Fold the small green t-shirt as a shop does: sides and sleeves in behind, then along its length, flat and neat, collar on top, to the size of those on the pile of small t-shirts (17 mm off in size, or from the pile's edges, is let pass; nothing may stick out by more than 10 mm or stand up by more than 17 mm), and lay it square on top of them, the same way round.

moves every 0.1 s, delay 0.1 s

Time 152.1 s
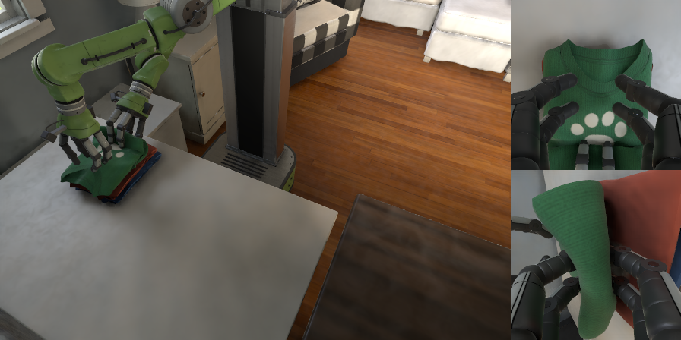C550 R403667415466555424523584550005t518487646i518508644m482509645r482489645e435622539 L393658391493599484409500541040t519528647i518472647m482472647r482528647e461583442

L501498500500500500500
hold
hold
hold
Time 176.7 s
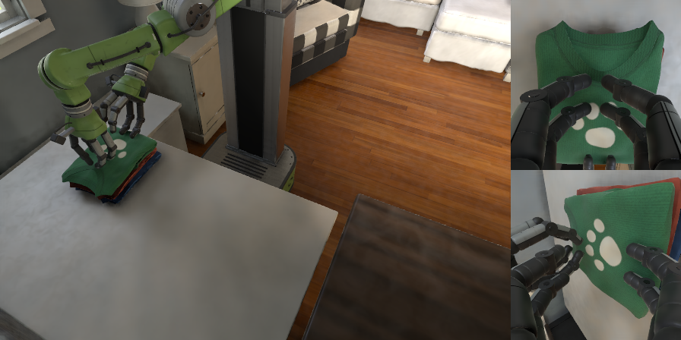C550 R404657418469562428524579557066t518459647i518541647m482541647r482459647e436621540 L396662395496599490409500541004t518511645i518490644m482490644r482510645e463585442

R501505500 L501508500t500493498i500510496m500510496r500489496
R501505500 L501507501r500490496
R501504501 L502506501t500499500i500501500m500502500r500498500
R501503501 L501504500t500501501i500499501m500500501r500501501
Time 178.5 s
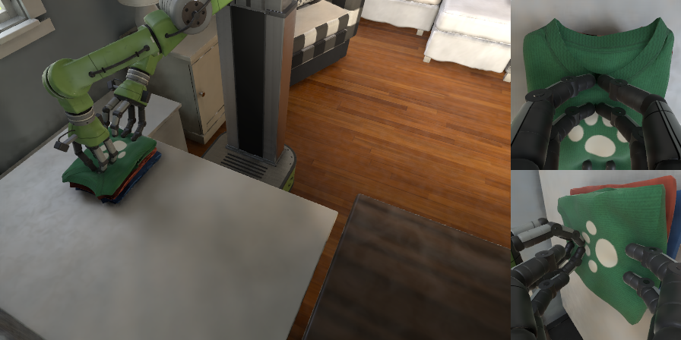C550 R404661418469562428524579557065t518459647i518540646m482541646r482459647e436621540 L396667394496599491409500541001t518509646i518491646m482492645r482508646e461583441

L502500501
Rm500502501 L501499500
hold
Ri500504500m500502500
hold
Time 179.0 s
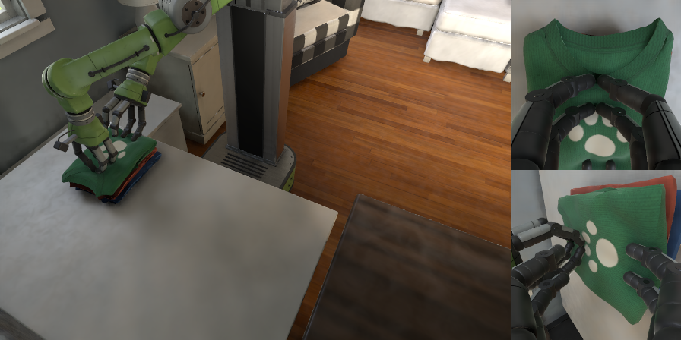C550 R404660418469562428524579557065t518459647i518541647m482541647r482459647e436621540 L395667394496599491409500541001t518509646i518491646m482492645r482508646e460583441

hold
L502500501
L502502501t500502500i500497501m500496501r500504501
L502503501t500505501i500494501m500493502r500507501
L502502501t500507501i500493501m500492502r500508501
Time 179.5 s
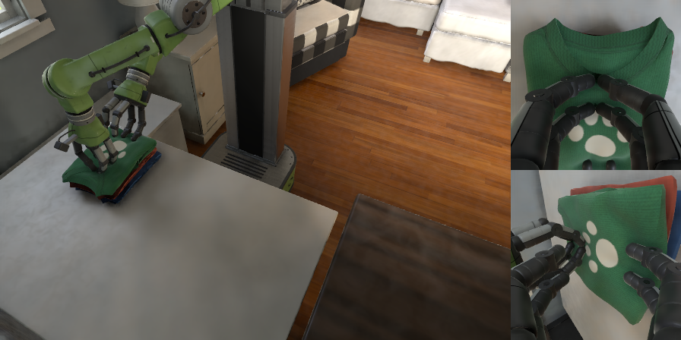C550 R404660418469562428524579557065t518459647i518541647m482541647r482459647e436621540 L396667395496599491409500541002t518509646i518491646m482492645r482508646e461583441

Lt500507501i500493501m500491502r500508502
Lt500505500i500494501m500490502r500508502
Lt500504500i500495501m500490502r500508502
Lm500490503r500509502
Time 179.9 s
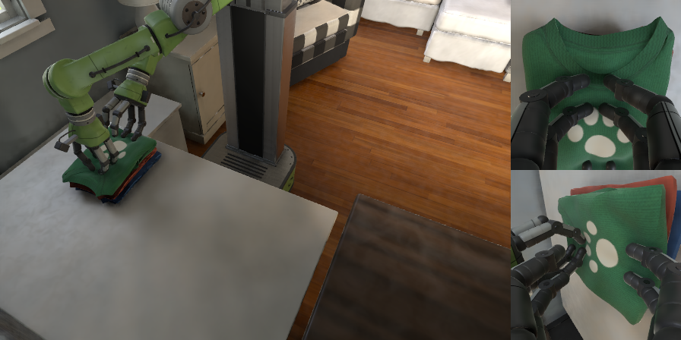C550 R404660418469562428524579557065t518459647i518541647m482541647r482459647e436621540 L396667395495599490409500541015t518516647i518485646m482489645r482511645e461583441

Lt500505500i500493500m500487502r500513501
Ri500505499 Lt500506500i500492500m500486502r500514501
L502502501m500486502r500513502
Li500495500m500488502r500510502
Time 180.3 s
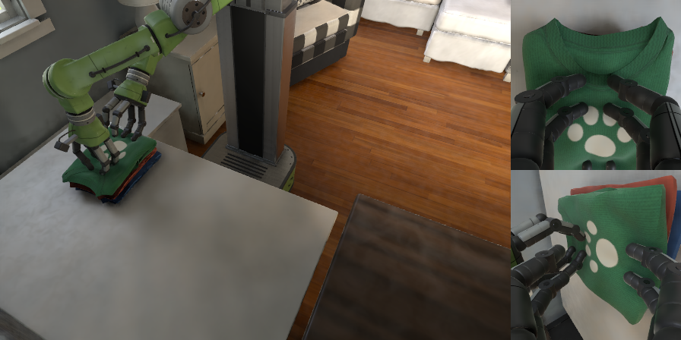C550 R404660418469562428524579557065t518459647i518541647m482541647r482459647e436621540 L396667395495599491409500541024t518520646i518480646m482482646r482518646e461583441

Lt500506500i500493500m500486502r500512501
L502502501m500486502
Lt500508499i500491500m500483501r500515501
Ri500504501 Lt500505500i500493500m500482501r500514501
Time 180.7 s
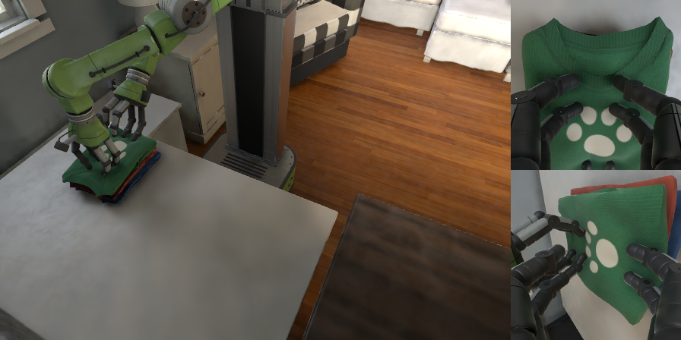C550 R404660418469562428524579557066t518459647i518541646m482541647r482459647e436621540 L395667395495599491409500541037t518526646i518473646m482477646r482525646e461583441

Li500491500m500480501r500515501
Lt500502501i500492500m500480501r500514501
L502503501t500505500i500495500m500480499r500516500
R501501501 Lt500505500i500499500m500483499r500513500
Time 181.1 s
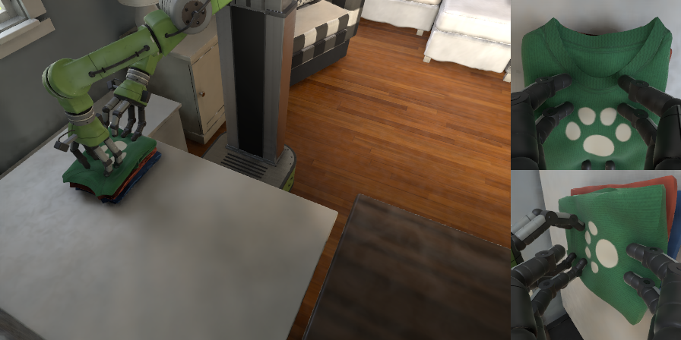C550 R404660418469562428524579557066t518459647i518541647m482541647r482459647e436621540 L395667395495599491409500541051t518531646i518465646m482465646r482536646e461583441

hold
Lm500489500r500510500
Lt500495500i500505500m500504501r500496501
Lt500490499i500513498m500514500r500487499
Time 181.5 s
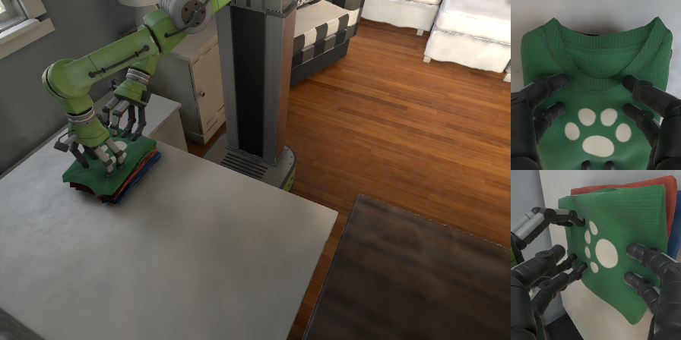C550 R404660418469562428524579557066t518459647i518541647m482541647r482459647e436621540 L395667395495599491409500540056t518536646i518463646m482456646r482541646e460583441

Lt500485497i500520496m500522498r500478497
Li500516497r500481497
Lt500492498r500487498
Lt500496501i500503501m500506500r500495500
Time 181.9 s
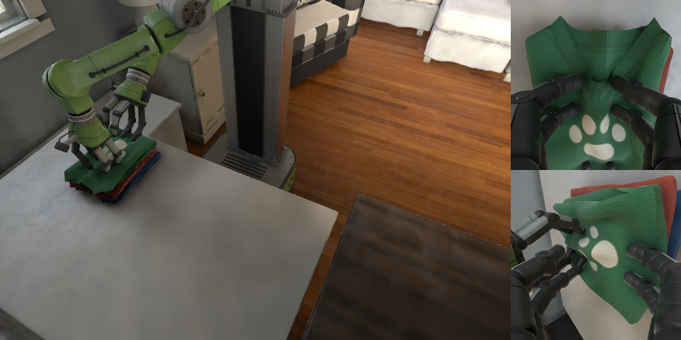C550 R404660418469562428524579557066t518459647i518541647m482541647r482459647e436621540 L396667395496599491409500540025t518521644i518481643m482473645r482524644e460583441

Lt500499502i500499502m500502501r500499502
Rm500501500 Li500498502m500500501r500501502
Lt500499501m500501501r500500501
hold
L501499500t500500501i500499501m500501501r500501501
Lt500500501r500500501
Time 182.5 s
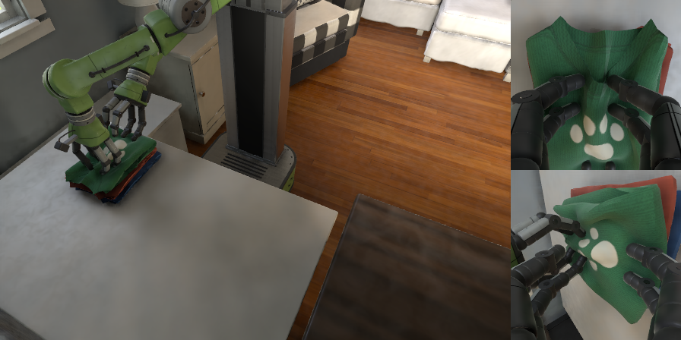C550 R404660418469562428524579557065t518459647i518541647m482541647r482459647e436621540 L395667395496599491409500541022t518519646i518480645m482474646r482522645e460583441

Lt500499500m500502500
Li500501500r500499500
Lt500498499i500502500r500499500
L501502501t500501500i500499500m500501500r500501500
L501503501t500511501i500490501m500494501r500509501
Lt500520501i500481501m500487501r500517501
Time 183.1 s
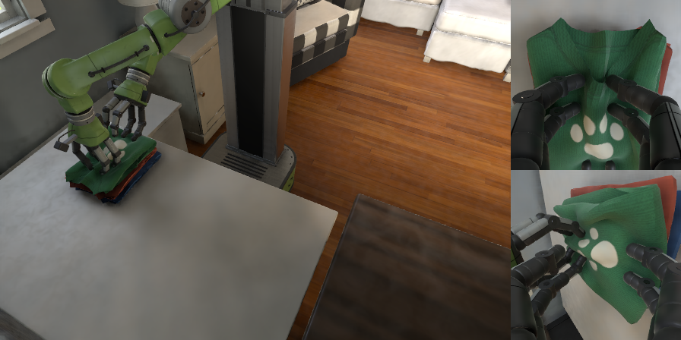C550 R404660418469562428524579557065t518459647i518541647m482541647r482459647e436621540 L395667395496599491409500541022t518518646i518480646m482474646r482522646e460583441

Lt500521500i500480500m500485500r500518501
Ri500504500 Lt500516500m500485501r500518501
Lt500507499m500486500r500516500
Lt500502500i500497500m500488500r500514500
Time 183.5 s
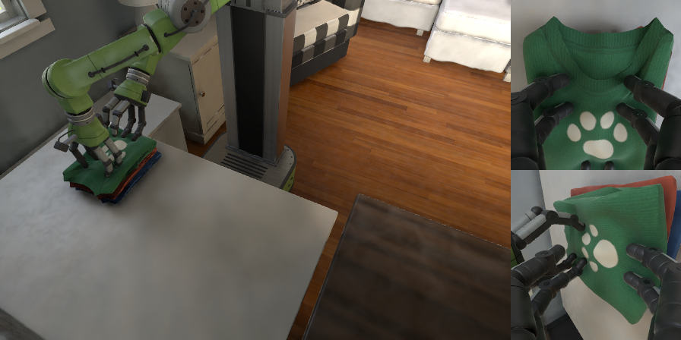C550 R404660418469562428524579557065t518459647i518541647m482541647r482459647e436621540 L395667395496599491409500541062t518539647i518462647m482464646r482534646e460582441

Lt500499500i500499500r500512500
Lt500502500i500497500m500488500r500513500
Lr500512500
Lm500489500
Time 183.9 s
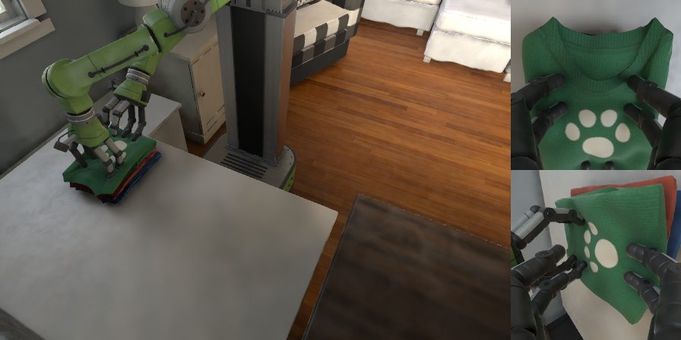C550 R404660418469562428524579557065t518459647i518541647m482541647r482459647e436621540 L395667395495599491409500541066t518541646i518459646m482458646r482543646e460582441

Lr500507500
Lt500503500i500497500m500488500r500508500
Lm500488500
Lm500488500
Lr500506501
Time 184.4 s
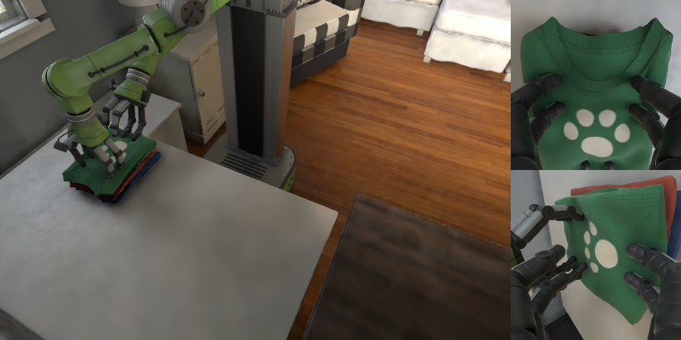C550 R404660418469562428524579557065t518459647i518541647m482541647r482459647e436621540 L395667395495599491409500540074t518545646i518456646m482454646r482549646e460582441

Lt500504500i500496500m500486499r500508500
L503503501m500485499r500506500
Lt500503500m500485499r500505500
Rm500501501 Lr500504500
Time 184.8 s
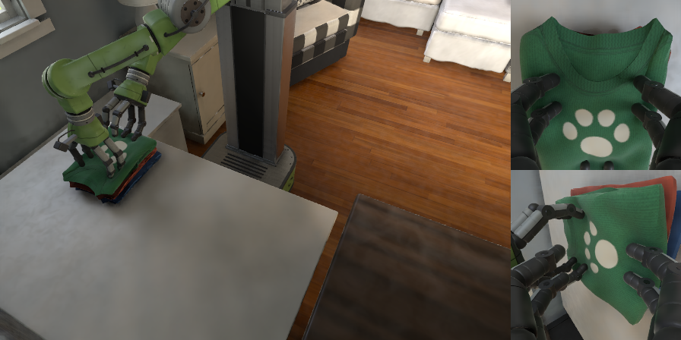C550 R404660418469562428524579557065t518459647i518541647m482541647r482459647e436621540 L395667395495599491409500540080t518549646i518453646m482449646r482552646e460582441

Lt500503500i500496500m500488499r500507500
hold
hold
Lm500490499
Rm500502500 Lt500504500i500496500m500487498r500508499
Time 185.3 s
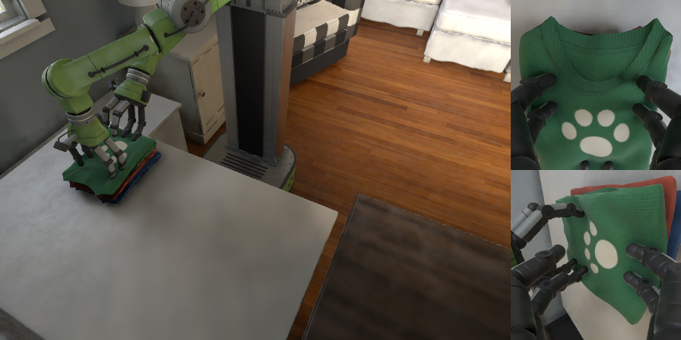C550 R404660418469562428524579557065t518459647i518541647m482541647r482459647e436621540 L395667395495599491409499540086t518552646i518449646m482446647r482554647e460583441

Lr500509499
Rm500502499 Lt500503500
L502503500t500499500i500499500m500489498r500507499
L502502500t500503500i500496500m500485497r500508499
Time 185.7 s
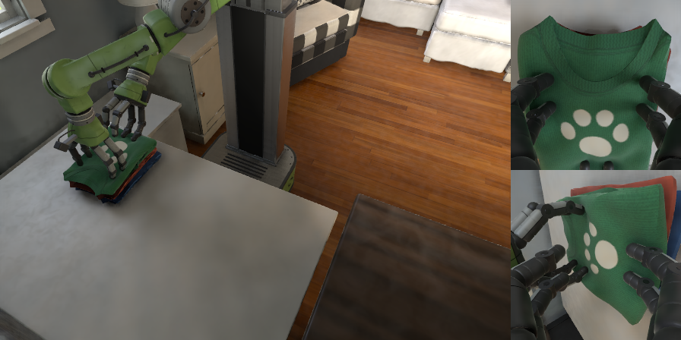C550 R404660418469562428524579557065t518459647i518541647m482541647r482459647e436621540 L395667395495599491409499540093t518555646i518446646m482444647r482558646e460583441

L503500501t500501500i500499500m500488498r500505500
L503498501t500506500i500494500m500483497r500509499
L503495501t500503500i500498500m500490498r500502500
L502490501t500506500i500493500m500488497r500505499
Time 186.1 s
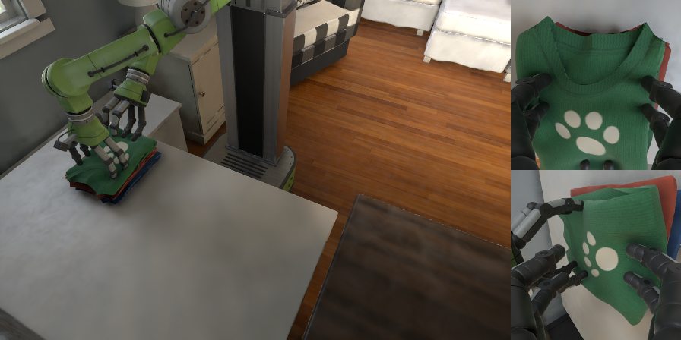C550 R404660418469562428524579557065t518459647i518541647m482541646r482459647e436621540 L395667395496599491409500540099t518558647i518443647m482434645r482565646e460583441

L502486502t500502500i500498500m500496499r500496501
L502482502t500505500i500494500m500502502r500500501
L502479503m500507503r500499501
L502476503i500496500m500508502
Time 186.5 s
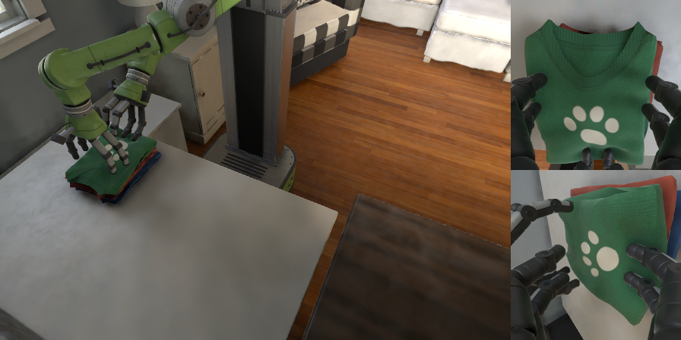C550 R404660418469562428524579557065t518459647i518541647m482541646r482459647e436621540 L396661396495599490409500541109t518563647i518438647m482428645r482565646e462585443

L502476503m500505501
L502478502
L502481502
L502488502
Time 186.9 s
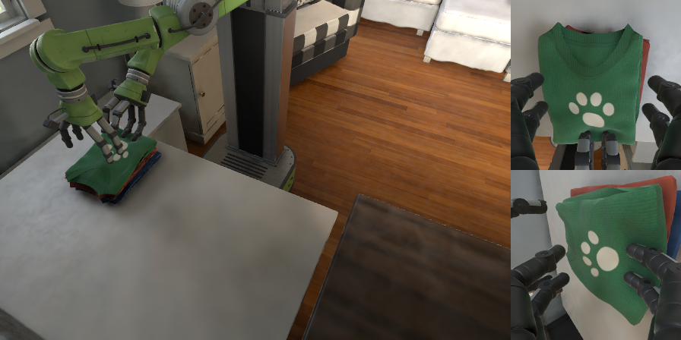C550 R404660418469562428524579557065t518459647i518541647m482541646r482459647e436621540 L396651397495599490409500541114t518565646i518435647m482434646r482566647e464585444

L502494501
hold
hold
L501501500
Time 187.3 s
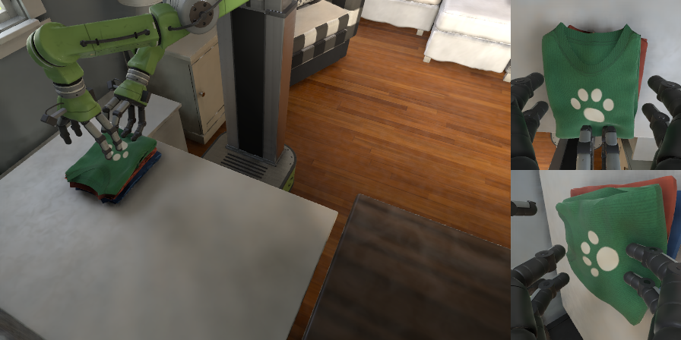C550 R404660418469562428524579557065t518459647i518541647m482541646r482459647e436621540 L396649397495599490409500541114t518565646i518435647m482435646r482566647e464585444

Rm500501501 L501503498499500500500
L502506497
L503509495498500501500
Ri500505500 L503511494
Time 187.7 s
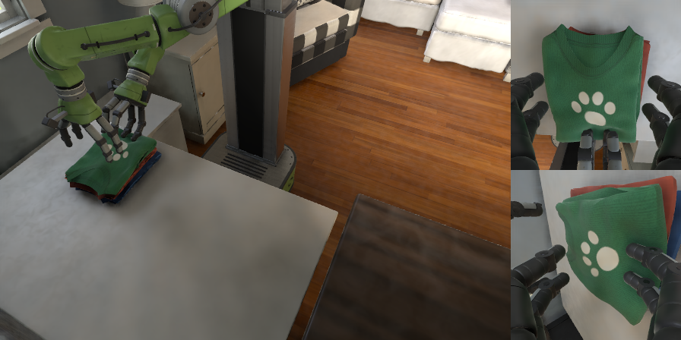C550 R404660418469562428524579557065t518459647i518541647m482541647r482459647e436621540 L396651396496599490409500541114t518565646i518435647m482435646r482566647e464585444

Rm500501500 L503514494498500501500
L502514495497500502500
L502516497497500502500
L501515497
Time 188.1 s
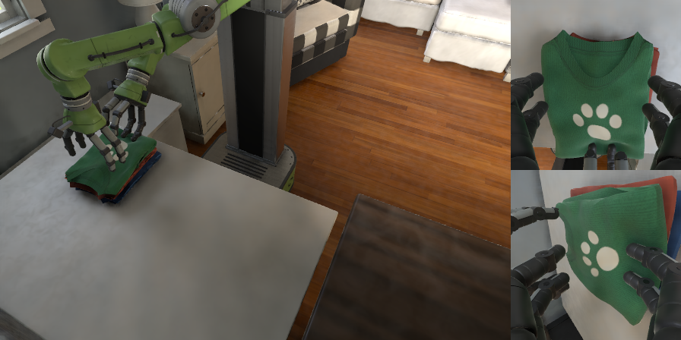C550 R404660418469562428524579557065t518459647i518541647m482541647r482459647e436621540 L397657393494599486409500541114t518565646i518435647m482435646r482566647e465587444

L501514498498500501500
L502513498
Rm500501500 L502512500
Rm500501499 L501509500
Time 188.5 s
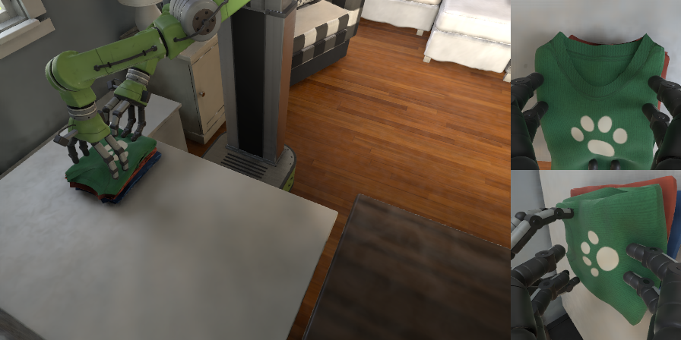C550 R404660418469562428524579557066t518459647i518541647m482541647r482459647e436621540 L397663392493599484409500540114t518565646i518435647m482435646r482566647e465589444

L500507500
L501506500
L502505501
L501504501
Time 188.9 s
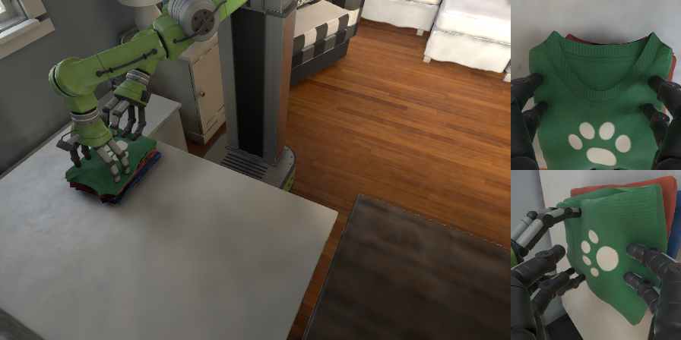C550 R404660418469562428524579557066t518459647i518541647m482541646r482459647e436621540 L397667392493599484409500540114t518565646i518435647m482435646r482566647e465588443

Lr500499500
L501502500
hold
Lm500501501
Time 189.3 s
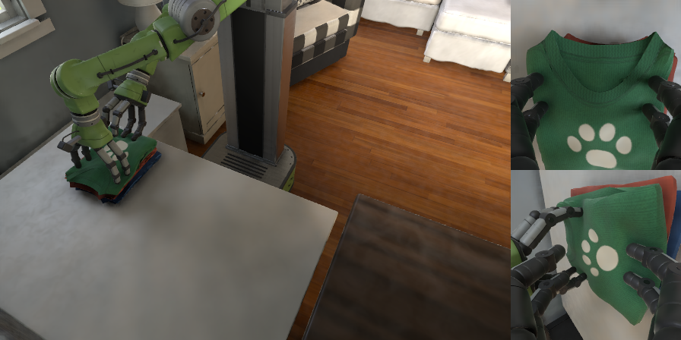C550 R404660418469562428524579557066t518459647i518541647m482541646r482459647e436621540 L397667392493598484409500540114t518565647i518435647m482434646r482565646e464588443

L501501501
Rm500502501 L499501501
L498501501
Ri500504500 L497501501
L497501502
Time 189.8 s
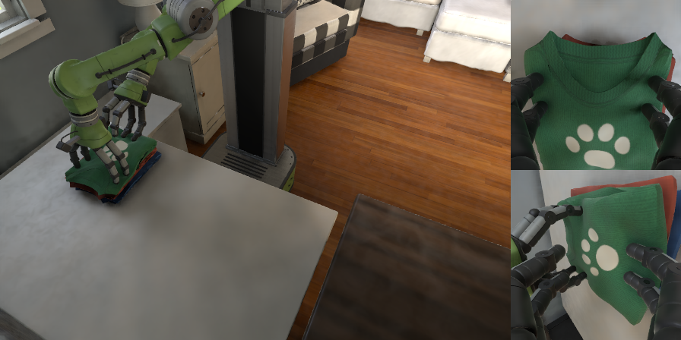C550 R404660418469562428524579557066t518459647i518541647m482541647r482459647e436621540 L396668392493599484409500540114t518565647i518435647m482434647r482564646e464587443

L497501502m500503500
L496501502r500502500
L496501501
Rm500501500 L496501501r500503500
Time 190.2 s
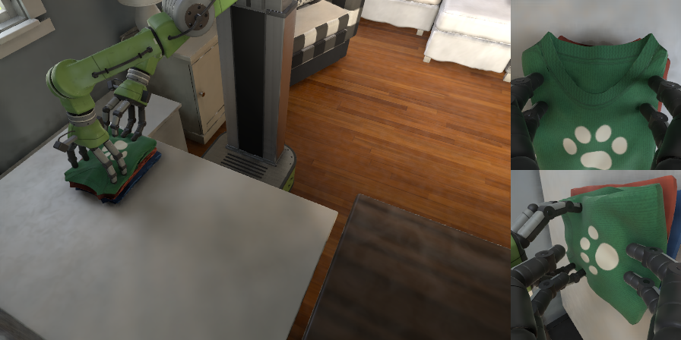C550 R404660418469562428524579557065t518459647i518541647m482541647r482459647e436621540 L394667392493599484409500541114t518565647i518435647m482434646r482563647e462585442

L497501502m500503501r500503500
Lr500503500
L499500501
Lm500504501
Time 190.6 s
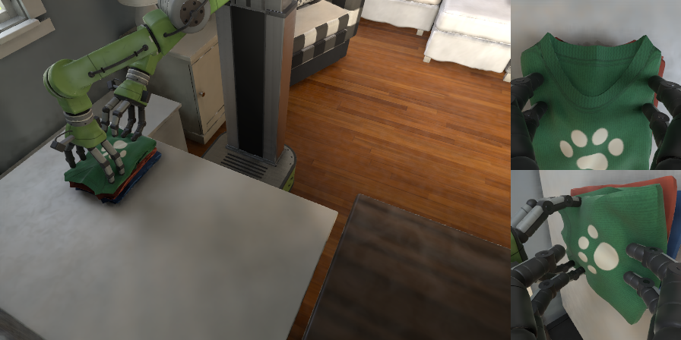C550 R404660418469562428524579557065t518459647i518541647m482541647r482459647e436621540 L393668392493599484409500541114t518565647i518435647m482434646r482566647e460583442

hold
L501498501
Rm500501499 L501495501m500505502
L501491501r500499500
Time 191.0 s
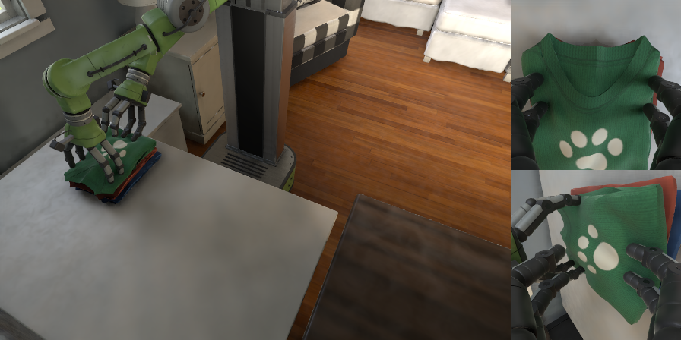C550 R404660418469562428524579557065t518459647i518541647m482541647r482459647e436621540 L392667392493598484409500540114t518565647i518435647m482435646r482567647e459582441

L501487501
L501482500m500501500
L502479500m500498499r500499500
L503476501m500497499
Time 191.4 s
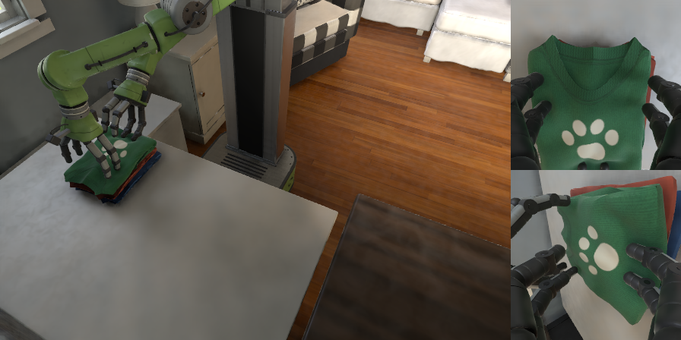C550 R404660418469562428524579557065t518459647i518541647m482541646r482459647e436621540 L392661392493598484409500541114t518565647i518435647m482438648r482565647e461584443

Rm500502501 L504475502
L504475502
L504478501
L504484501
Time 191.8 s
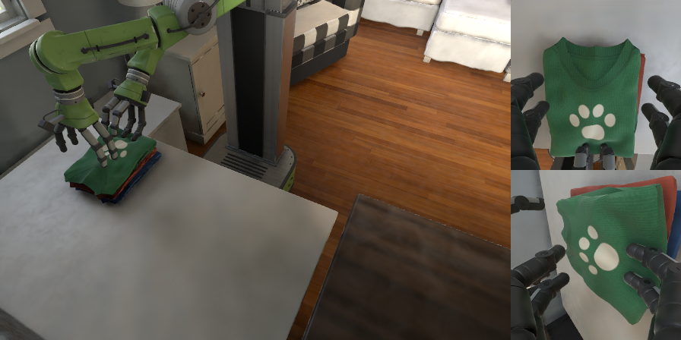C550 R404660418469562428524579557065t518459647i518541647m482541647r482459647e436621540 L393651393493598484409500541114t518565647i518435647m482436647r482565647e463585444

Ri500505500m500501500 L503490501
L502494501
hold
hold
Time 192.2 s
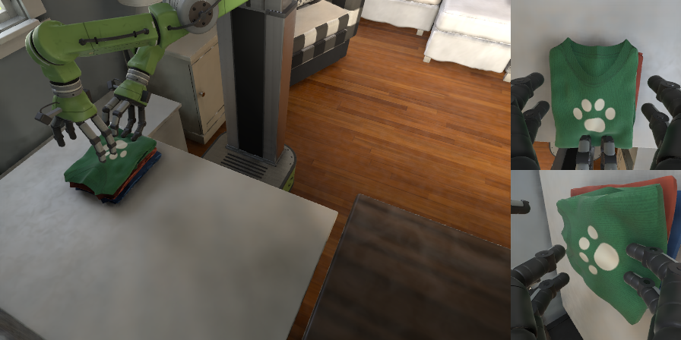C550 R404660418469562428524579557066t518459647i518541647m482541647r482459647e436621540 L394648393493598484409500540114t518565647i518435647m482436647r482565647e464584444

hold
R501497501 L501502499499500500500t500498500i500503500m500502500r500498500
R501494501m500501500 L501504497498500501500t500493501i500510502m500510502r500490502
R501491501 L501506495498500501500t500496500i500504500m500504500r500496500
R501489501m500499500 L502507495498500501500t500494501i500509501m500509501r500491501
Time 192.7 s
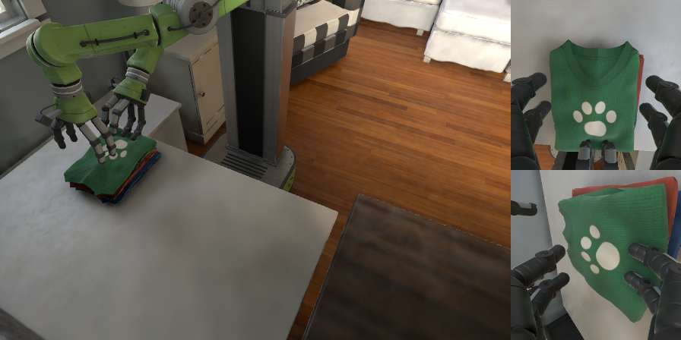C550 R404659419469562428524579557068t518459647i518544647m482542647r482459647e436621540 L394649392492598482409500541105t518561647i518440647m482440648r482560648e464585444

R501487502i500500501m500499500 L502507494497500502500t500502500i500499499m500498499r500502499
R500488502i500497500 L501509495496500502500t500499500i500503499m500502499r500498499
R500490503501500499500i500496500 L501510495496500502500t500498499i500502499m500501499r500499499
R499491504502501499500 L501511496496500502500t500493499m500505499r500495499
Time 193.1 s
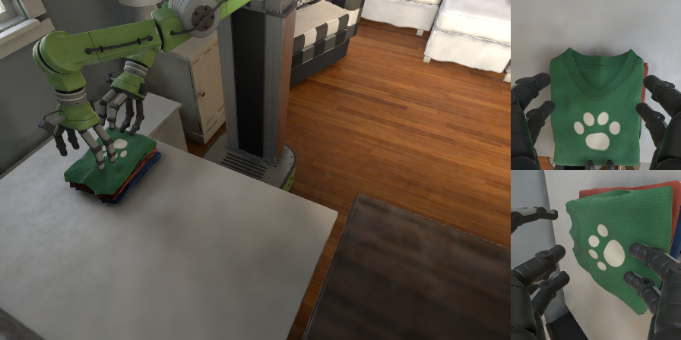C550 R404655419469562428524579557068t518459647i518544647m482541647r482459647e436620541 L394653389491597478409500540100t518559647i518443647m482443647r482557647e465587444

R497492505503501499500 L501511496496500502500t500495500i500505500
R495494507503501498500 L501511497497500502500t500496500i500505500m500504500r500495500
R494494508504501498500 L501511498498500501500m500503500r500496500
R494495509504500499500 L502511498t500498500m500503500
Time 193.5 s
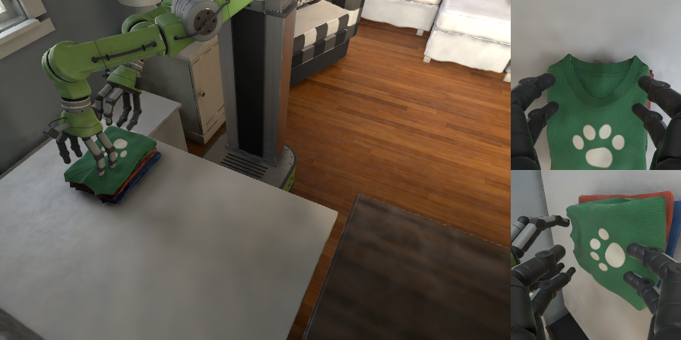C550 R402652422470566431527575560066t518459647i518542647m482541647r482459647e436620540 L394658388489596474409500540088t518553647i518449647m482448647r482552646e466589445

R493496510503500499500 L501509499t500497500
R493497510503501498500 L501509499t500496500i500508500m500508500r500492500
R494497509503501499500 L500507500t500499500i500501500m500501500r500499500
R495499507 L501507500i500499500m500499500r500501500
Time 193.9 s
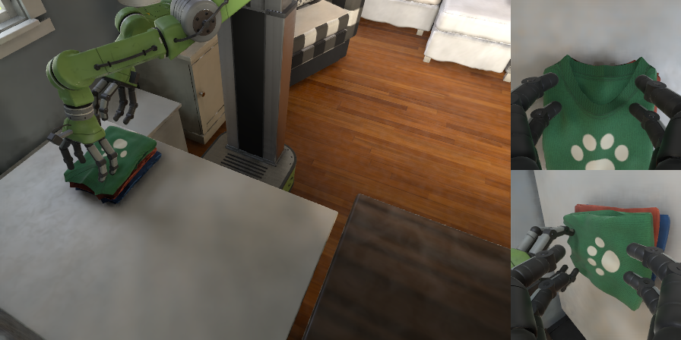C550 R399650426471570434529572563066t518459647i518542647m482541647r482459647e437619540 L394662387489596474408500540081t518550647i518453647m482453647r482547646e465589445

R497500505501500500500 L502507500
L502507500
L501507501
R501499500 L501506501t500499500
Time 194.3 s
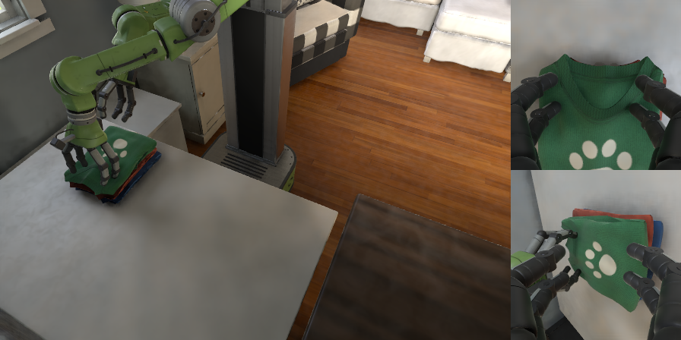C550 R398651427471571435529571564066t518459647i518542647m482541647r482459647e438619541 L394665387489596473408500540084t518551647i518450647m482450647r482549647e465589444

L501504501
L501503501
L502503501
L502503501t500502500i500498500m500498500r500504500
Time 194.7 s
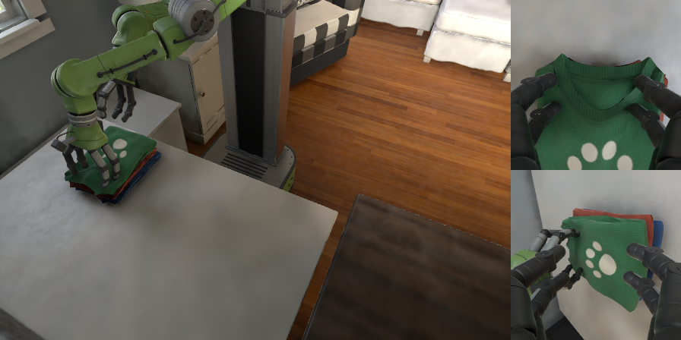C550 R398650427471571435529571564066t518459647i518542647m482541647r482459647e438619541 L393667387488596473409500540083t518550647i518450647m482450646r482549646e464589444

L501503501
Li500498500m500497500r500505500
L500502502t500503500i500497500m500495500r500508500
L499502502t500501500i500498500m500496501r500507501
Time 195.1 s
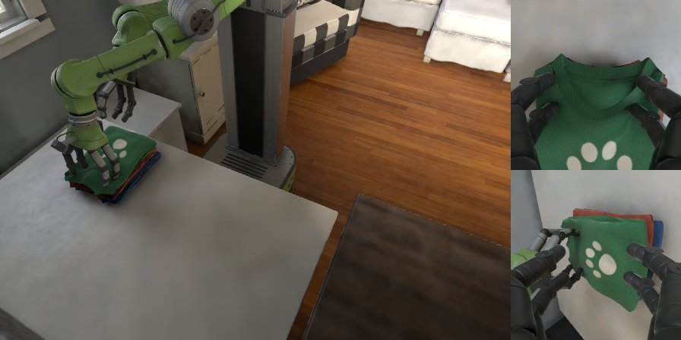C550 R398650427471570435529571564066t518459647i518542647m482541647r482459647e438619541 L393667387488596474408500540087t518552647i518449647m482449646r482549646e464589444

L499502502t500504500i500496500m500493500r500511500
L499502502t500501500i500499500m500496500r500509500
L499503502t500504500i500496500m500493500r500513499
L499503502t500501500i500498500m500496500r500511499
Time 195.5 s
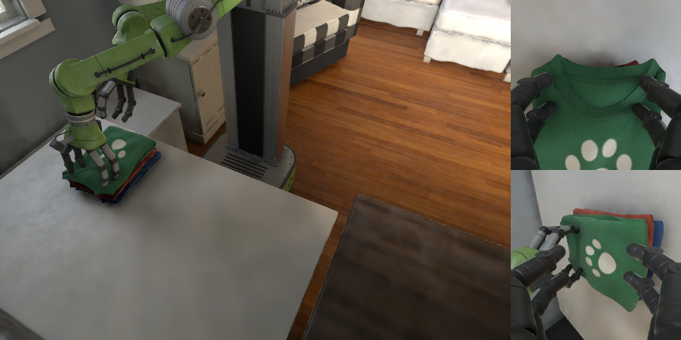C550 R398650427471570435529571564066t518459647i518542647m482541647r482459647e438619541 L392667387488596474409500540093t518554647i518446647m482444647r482553647e463588443

L499502502t500505500i500495500m500493500r500515499
L499502502t500502500i500498500m500496500
L499503503t500505500i500495500m500493499r500517497
L499502503t500502500i500497500m500496499
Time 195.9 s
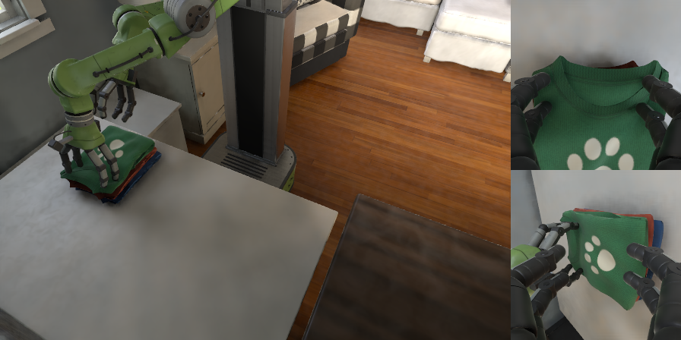C550 R398650427471570435529571564066t518459647i518542647m482541647r482459647e438619541 L391667387488596474409500540100t518558647i518442647m482439647r482559648e462586443

L499502503t500505500i500495500m500494499r500516496
L499500503t500502500i500498500m500496499r500512497
L500496502t500504500i500496500m500495500r500511498
L500491502r500506499
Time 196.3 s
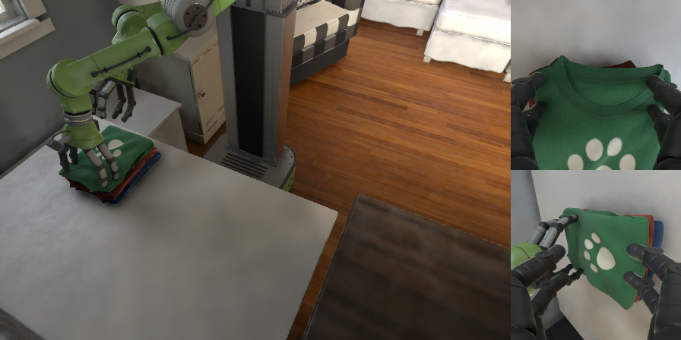C550 R397650427471571435529571564066t518459647i518542647m482541647r482459647e438619541 L390667388488596474409500540109t518563647i518438647m482434646r482573644e461586443

L501485502m500499500r500499501
L503480503m500503501r500490503
L505476505503500499500m500504501r500489503
L506473507505500498500
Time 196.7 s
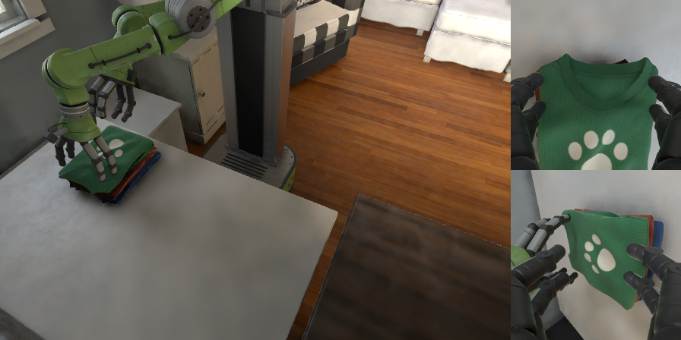C550 R397650427471571435529571564066t518459647i518542647m482541647r482459647e438619541 L390661389488596474409500540114t518565647i518435647m482432646r482571646e463587445

L507472508506500497500m500502500
L508475509507500497500r500498500
L507480507505500497500
L506487505503500498500
